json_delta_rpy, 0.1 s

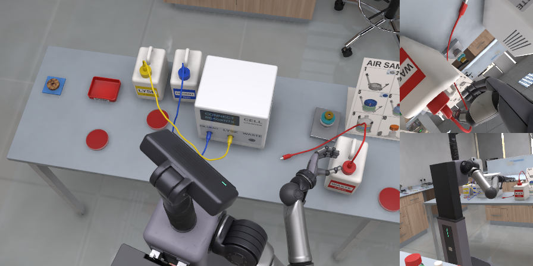R 460 -315 1035, 54 -83 -15, 82 56 -11, 30, tips 12 18 104, 18 61 105, 3 61 106, -10 61 102. Base. Camera -214 -244 2538, 36 22 -91, 41 -91 -6

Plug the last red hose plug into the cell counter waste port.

{"arm": {"position": {"x": 1.8, "y": 5.2, "z": 0.4}}}
